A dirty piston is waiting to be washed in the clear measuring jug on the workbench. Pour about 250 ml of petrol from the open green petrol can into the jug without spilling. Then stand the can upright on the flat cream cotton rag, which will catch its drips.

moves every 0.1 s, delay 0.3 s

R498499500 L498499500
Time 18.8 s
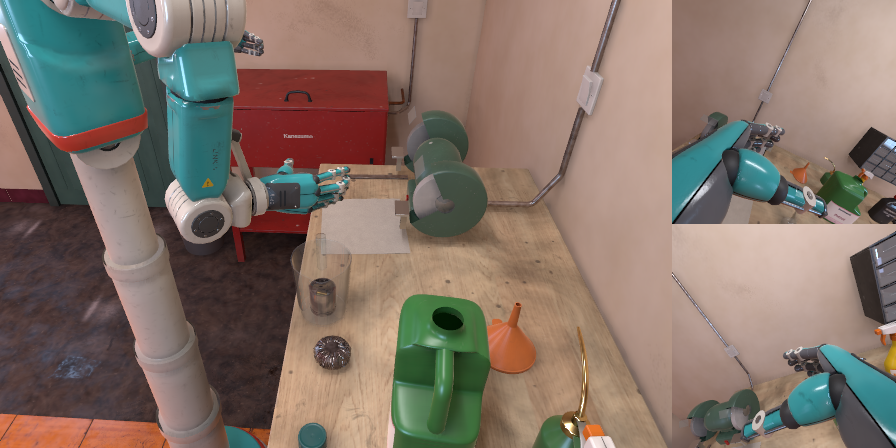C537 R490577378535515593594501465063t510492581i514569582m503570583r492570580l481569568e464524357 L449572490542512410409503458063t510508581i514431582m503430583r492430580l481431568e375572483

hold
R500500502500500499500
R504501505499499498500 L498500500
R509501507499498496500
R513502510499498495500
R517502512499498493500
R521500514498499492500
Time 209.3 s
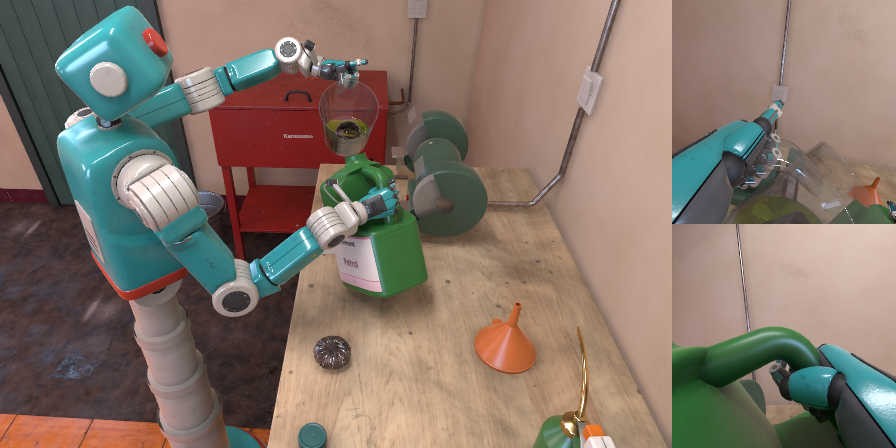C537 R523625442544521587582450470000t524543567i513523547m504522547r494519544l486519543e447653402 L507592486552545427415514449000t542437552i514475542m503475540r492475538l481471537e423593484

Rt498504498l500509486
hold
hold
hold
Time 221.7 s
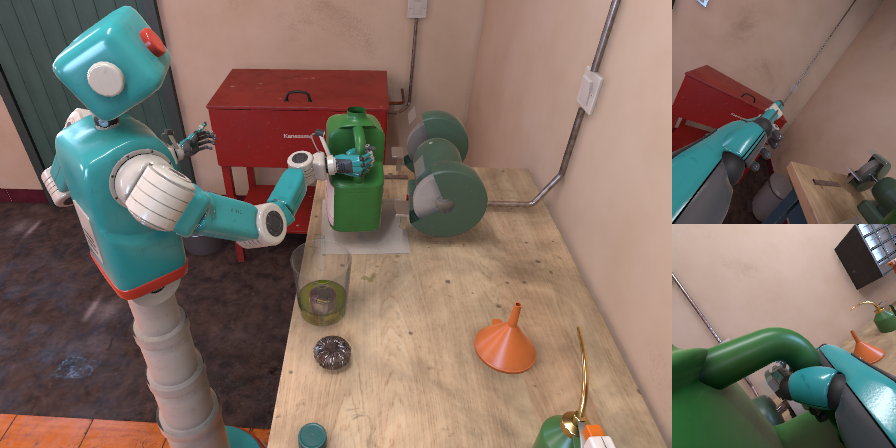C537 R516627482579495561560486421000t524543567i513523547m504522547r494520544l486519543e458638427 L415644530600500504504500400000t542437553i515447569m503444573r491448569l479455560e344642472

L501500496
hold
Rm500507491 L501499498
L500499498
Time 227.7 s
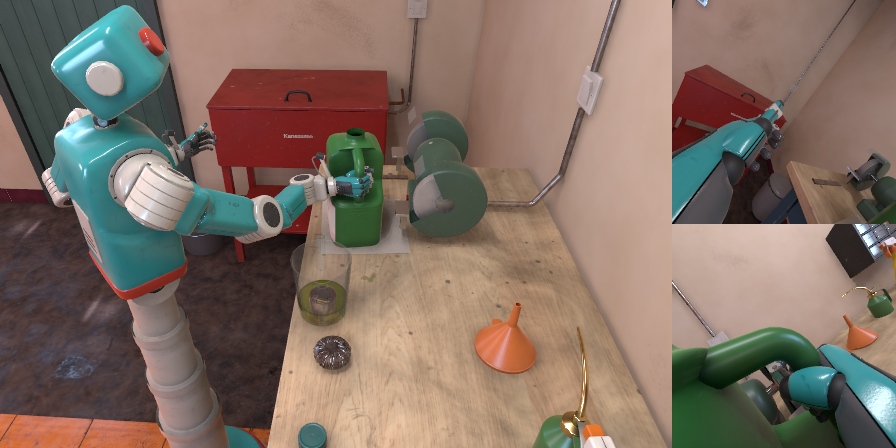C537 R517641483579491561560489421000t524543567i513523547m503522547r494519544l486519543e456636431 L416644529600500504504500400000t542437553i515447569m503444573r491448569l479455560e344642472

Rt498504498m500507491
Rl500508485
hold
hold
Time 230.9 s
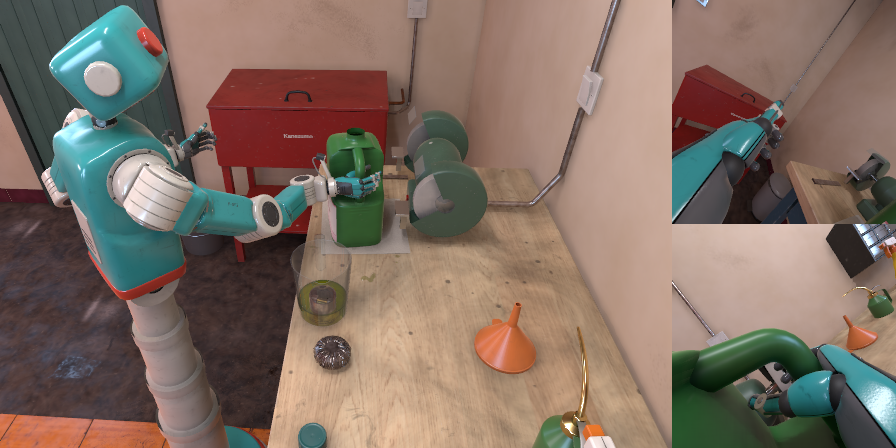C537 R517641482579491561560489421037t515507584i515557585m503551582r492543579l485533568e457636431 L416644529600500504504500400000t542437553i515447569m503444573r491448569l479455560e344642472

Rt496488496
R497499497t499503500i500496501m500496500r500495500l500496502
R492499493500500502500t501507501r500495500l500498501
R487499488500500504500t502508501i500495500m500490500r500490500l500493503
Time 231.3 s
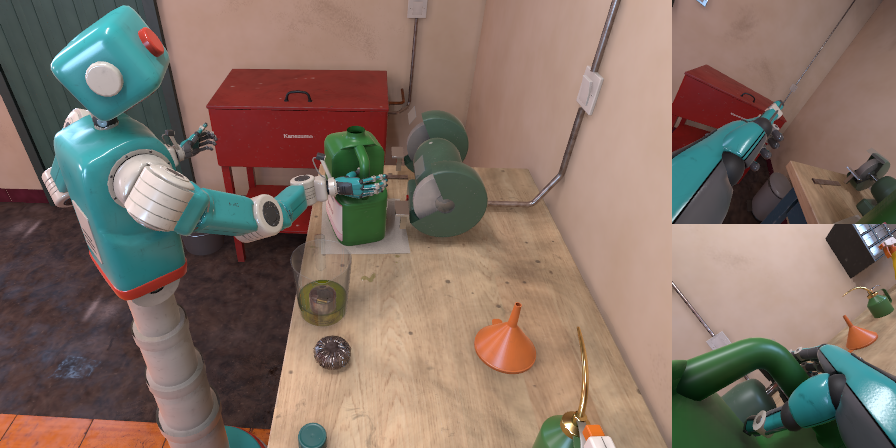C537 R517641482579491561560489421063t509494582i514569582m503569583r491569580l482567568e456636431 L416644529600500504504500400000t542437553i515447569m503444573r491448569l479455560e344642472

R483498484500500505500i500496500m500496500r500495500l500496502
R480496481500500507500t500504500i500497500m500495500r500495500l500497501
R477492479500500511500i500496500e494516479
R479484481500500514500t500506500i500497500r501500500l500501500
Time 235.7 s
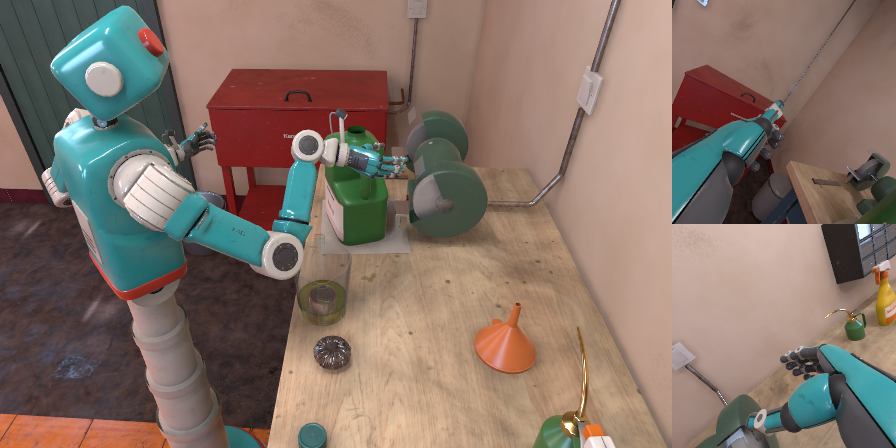C537 R523610448577518561560510421055t509498582i514563583m503563583r492563580l482562571e468639407 L416644529600500504504500400000t542437553i515447569m503444573r491448569l479455560e344642472

done
